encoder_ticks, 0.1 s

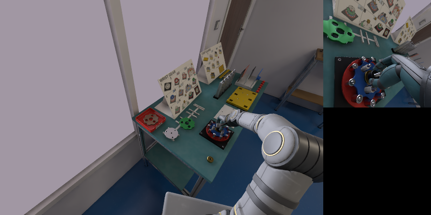R joints 29 29 20 102 7 16 -29, 561 -66 873, -2 -4 -100, 99 14 -3, 21, tips 12 24 104, 20 57 106, 5 58 105. Torso joints 503. Base. Camera 21 175 1481, 72 15 -68, 20 -98 0
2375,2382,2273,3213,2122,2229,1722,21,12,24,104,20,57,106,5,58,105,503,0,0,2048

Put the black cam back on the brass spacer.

2373,2392,2272,3214,2121,2220,1720,7,13,35,101,19,52,105,5,51,103,503,0,0,2048
